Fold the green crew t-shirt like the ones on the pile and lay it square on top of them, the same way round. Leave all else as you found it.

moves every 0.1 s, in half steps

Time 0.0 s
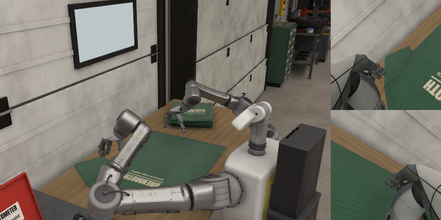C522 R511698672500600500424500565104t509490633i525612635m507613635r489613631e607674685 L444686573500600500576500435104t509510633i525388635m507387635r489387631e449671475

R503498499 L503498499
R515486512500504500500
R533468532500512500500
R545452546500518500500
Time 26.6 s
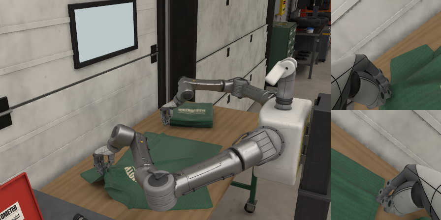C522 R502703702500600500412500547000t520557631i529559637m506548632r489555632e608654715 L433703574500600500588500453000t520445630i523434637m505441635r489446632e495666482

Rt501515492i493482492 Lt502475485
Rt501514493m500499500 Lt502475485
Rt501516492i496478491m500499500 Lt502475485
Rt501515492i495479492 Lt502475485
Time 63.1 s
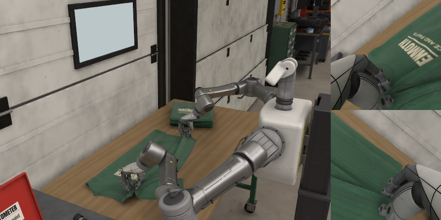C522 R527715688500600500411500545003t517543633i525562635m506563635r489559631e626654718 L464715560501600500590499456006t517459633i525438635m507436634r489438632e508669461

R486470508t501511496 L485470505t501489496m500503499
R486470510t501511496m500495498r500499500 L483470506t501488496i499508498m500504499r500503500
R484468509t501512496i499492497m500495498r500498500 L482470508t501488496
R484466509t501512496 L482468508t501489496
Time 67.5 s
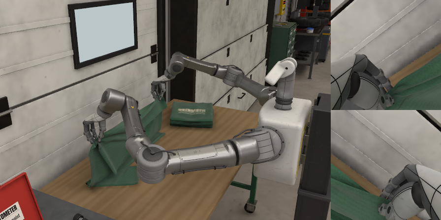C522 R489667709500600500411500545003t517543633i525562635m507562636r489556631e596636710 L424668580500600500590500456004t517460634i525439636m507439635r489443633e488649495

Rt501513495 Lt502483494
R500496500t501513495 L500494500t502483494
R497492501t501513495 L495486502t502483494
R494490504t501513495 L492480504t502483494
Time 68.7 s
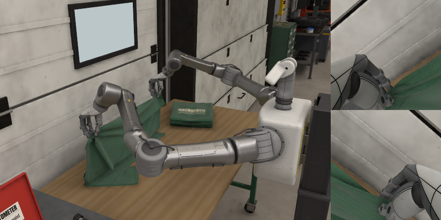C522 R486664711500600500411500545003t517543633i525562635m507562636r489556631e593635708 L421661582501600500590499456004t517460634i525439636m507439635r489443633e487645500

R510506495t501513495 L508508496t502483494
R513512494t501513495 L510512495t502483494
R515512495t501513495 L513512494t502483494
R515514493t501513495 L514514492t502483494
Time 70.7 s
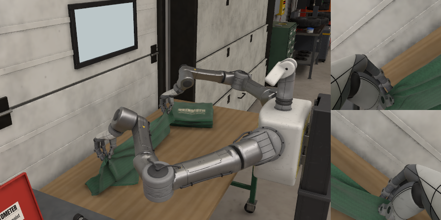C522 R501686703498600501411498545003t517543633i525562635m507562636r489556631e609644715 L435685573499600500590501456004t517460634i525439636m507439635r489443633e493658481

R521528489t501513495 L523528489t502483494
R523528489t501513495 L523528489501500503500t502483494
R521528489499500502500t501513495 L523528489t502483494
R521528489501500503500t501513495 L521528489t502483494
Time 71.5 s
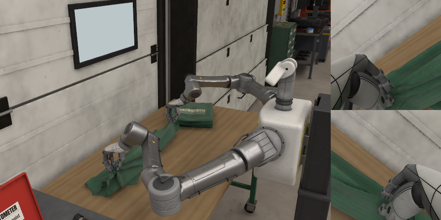C522 R510699698495600503411495545003t517543633i525562635m507562636r489556631e617649717 L444698569495600502590505456004t517459634i525439636m507439635r489443633e499664473

R523526489503500503500t501513495 L524528488501500503500t502483494
R523526489503500503500t501513495 L524526488501500503500t502483494
R524526488501500503500t501513495 L526524488503502503500t502483494
R524524488500500504500t501513495 L526524488502502505500t502484494
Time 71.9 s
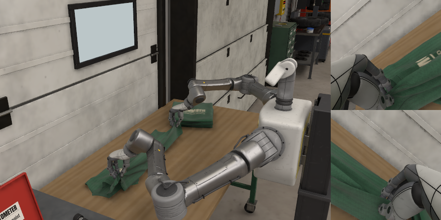C522 R514704696493600504411492545003t517543633i525562635m507562636r489556631e620651718 L449704567493600504589508456004t517459634i525439636m507439635r489443633e502667468

R524524488t501513495 L526526486t502484494
R523520489501500503500t501513495 L525524486501500503500t502483494
R526520488501500503500t501513495 L525522486501500503500t502484494
R526518488t501513495 L524522488501500503500t502484494
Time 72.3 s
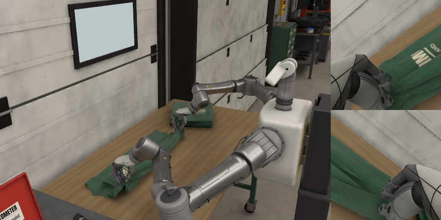C522 R518709694490599505411489545003t517543633i525562635m507562636r489556631e624653718 L453709564491599505589510456004t517459634i525439636m507439635r489443633e506670464

R526518488501500503500t501513495 L524520488501500503500t502484494
R524518488501500503500t501513495 L524520488501500503500t502484494
R523518489501500503500t501513495 L523518489503500503500t502484495
R523516489501500503500t501513495 L523516489t502484495
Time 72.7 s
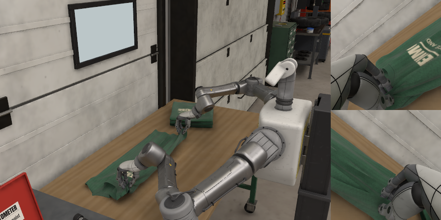C522 R523713691489599506412487545003t517543633i525562635m507562636r489556631e628654719 L458713562488599506589513456004t517459634i525439636m507439635r489443633e509672460

R521514489t501513495m499494497 L523514489501500503500t502484495
R521512489501500503500t501513495 L523514489500500504500t502483494
R521512489t501513495 L521514489t502483494
R521512489501500503500t501513495 L521512491501500503500t502483494e511502489
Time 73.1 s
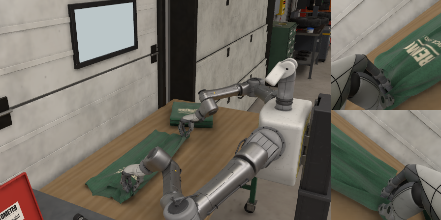C522 R527716689487599507412485545003t517543633i525562635m506562636r489556631e631655719 L462716560486599507589515456004t517459634i525439636m507439635r489443633e512675457

R519510490t501513495 L519510490t502483494
R518510492501500503500t501513495 L519510490t502483494
R515508493t501513495 L517510489501500503500t502483494
R513506494t501513495 L514506492t502483494
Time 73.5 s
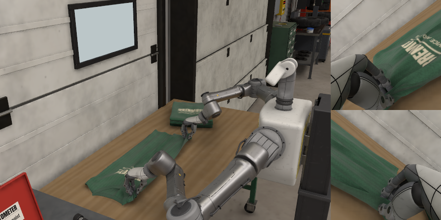C522 R530719687485599507412483545003t517543633i525562635m506562636r489556631e633656719 L466719558485599508588517456004t517459634i525439636m507439635r489443633e515675455

Rt501513495 Lt502483494
Rt501512495 Lt502483494
Rt501512495 Lt502483494
Rt501513495 Lt502483494
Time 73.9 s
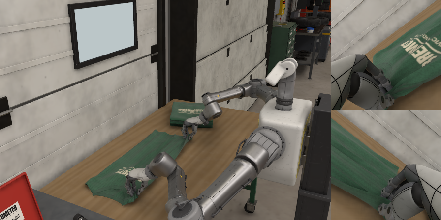C522 R531719687485599507412483545003t517543633i525562635m506562636r489556631e633657719 L466719557484598508588517456004t517459634i525439636m507439635r489443633e515675454

Rt501513496 Lt502483494
R503498499t501513496 Lt502483494
R505498498t501513496 L505498498t502483494
R510500497t501513495 L508500496t502483494
R513500494t501513495 L510500495t502483494
R514500490t501513495 L513500494t502483494
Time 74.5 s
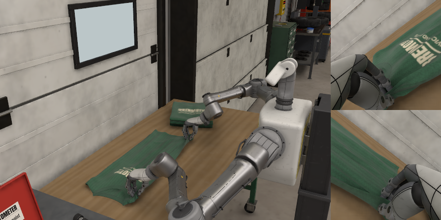C522 R532719687485599507412483545003t517543633i525562635m506562636r489556631e634657719 L467719557484598508588517456004t517459634i525439636m507439635r489443633e516675454

R516500491t501512495 L515498493t502483494
R516500491t501512495 L515500493t502483494
R515500493t501512495 L514498492t502483494
R514500492t501513496 L512498492t502483494
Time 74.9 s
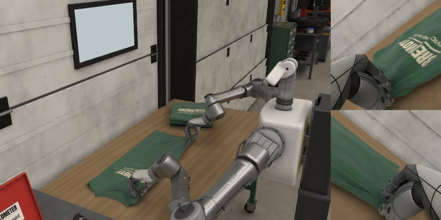C522 R535720685485599507412483545003t517543633i525562635m506562636r489556631e636656719 L470720555484598508588517456004t517459634i525439636m507439635r489443633e517675452

R513500494t501513496 L511500493t502483494
R511498493t501513496 L508500495t502483494
R508498496t501513495 L506498496t502483494
Rt501513495 Lt502483494
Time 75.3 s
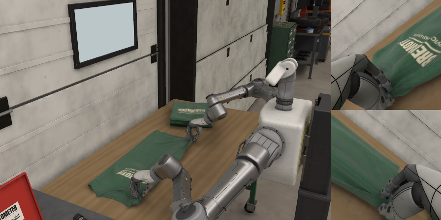C522 R537720683485599507412483544003t517543633i525562635m506562636r489556631e637656719 L472720554484598508588517456004t517459634i525439636m507439635r489443633e518674451

Rt501513495 Lt502483494
Rt501512495 Lt502483494
Rt501512495 Lt502483494
Rt501510497i499493498m500495498r500501500 Lt501486495i498509497m500504498r500501499
Rt500502499i499498499m500499499r500505500 Lt500495498i499503498m500500499r500497499
Rt499495500i500502500m500502499r500509500 Lt499503500i500497500m500497500r500492499
Rt499493501i500503500m500503500r500508500 Lt499505500i500496499m500497500
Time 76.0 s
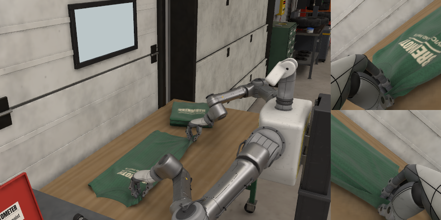C522 R537720684485599507412484545005t517541633i525562635m506563635r489561631e637656719 L472720554484598508588517456007t517461634i525438636m507437635r489439632e518674451

Rt499493501i500503501m500503500 Li500496500m499497500r500494499
Lt500503500r500498500
Rt500499500i500501500 Lt500501500i500499500m500499500
Rr500501500
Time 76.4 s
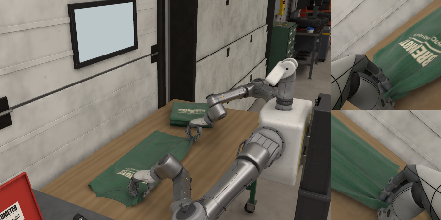C522 R537720684485599507412484545014t516535634i525565636m506566635r489565631e637656719 L472720554484598508588517456015t516465634i525434635m506434635r489434632e518674451

R503498499t500497500i500504500m500503500r500504500 L503498499499500497500t500503500i500497500m500497500r500496500
R505496498499500497500t500499500i500501500m500501500r500502500 L504498500t500500499i500499500m500499500r500499500
R505494498498500495500t499496500i500504500m500504500r500504500 L505496498498500495500t500503500i500497500m500497500r500496500
R506492496496500492500t500499500i500501500m500501500r500501500 L506494496496500492500t500501500i500499500m500499500r500499500
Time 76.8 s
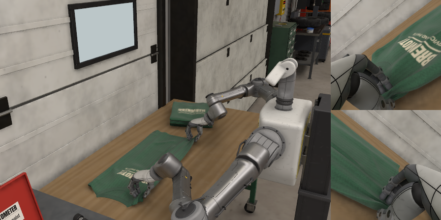C522 R538719683488599506412486545020t516533634i525568635m506569635r489569631e637656719 L472720554487599506589514456019t516467634i525432635m506432635r489431632e518673451

R511492493495500492500t499496500i500504500m500504500r500504500 L508492496495500490500t499504500i500496500m500496500r500496500
R518492492495500490500t500499500i500501500m500501500r500501500 L510492495493500489500t500501500i500499500m500499500r500499500
R521488491495500490500t499496500i500504500m500504500r500504500 L513488494493500489500t499504500i500497500m500497500r500497500
R521484489495498490500t500499500i500501500m500501500r500501500 L515484493495500490500t500501500i500499500m500499500r500499500
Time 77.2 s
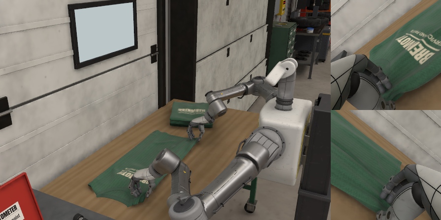C522 R541718682494600503411493545024t515530634i525571635m506571635r489571632e637653719 L474718553494600503589506456023t515469634i525430635m506429635r489429632e516669452

R516476491495500490500t499496500i500504500m500504500r500504500 L513476494497500490500t499504500i500496500m500496500r500496500
R510468495495500490500t500499500i500501500m500501500r500501500 L508468495496500492500t500501500i500499500m500499500r500499500
R502460501t499497500i500503500m500503500r500503500 L503458499496500494500t499503500i500497500m500497500r500497500
R496452505t500499500i500501500m500501500r500500499 L497450503t500501500i500499500m500500499r500500499
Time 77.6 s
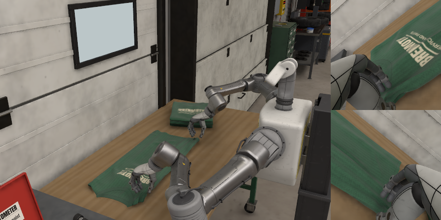C522 R543711681500600500411500545031t515527634i525574636m507574635r489575632e637649719 L476711552500600500590500456030t515472634i525426635m506426635r489426632e514663452

R492456505t499496500i500504500m500504500r500504500 L493452508t499504500i500496500m500496500r500496500
R486464503t499494500i500506500m500506500r500506500 L491460512500498500500t499506500i500494500m500494500r500494500
R481466506t499491500i500509500m500509500r500510500 L487466517500496500500t498509500i500491500m500490500r500490500
R478462507t498489500i500510500m500510500r500511500 L483462522500494500500t498511500i500489500m500489500r500489500
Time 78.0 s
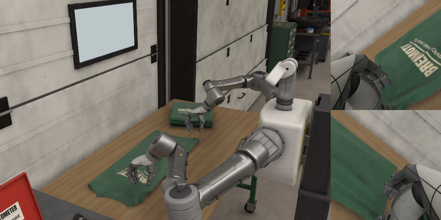C522 R539703682500600500411500545046t514520634i525582636m507582635r489583631e635646719 L473703555500600500590500457045t514480634i525419635m507418635r489418631e511660455

R476458508t498489500i500511500m500511500r500511500 L481458523500494500500t498511500i500489500m500489500r500489500
R476454508t498489500i500511500m500511500r500511500 L479456527500494500500t498511500i500489500m500489500r500489500
R476450508t499491500i500510500m500510500r500509500 L479454527500494500500t498510500i500491500m500490500r500491500
R478450509i500506500m500506500 L479452528500494500500i500494500m500494500r500494500e468488539
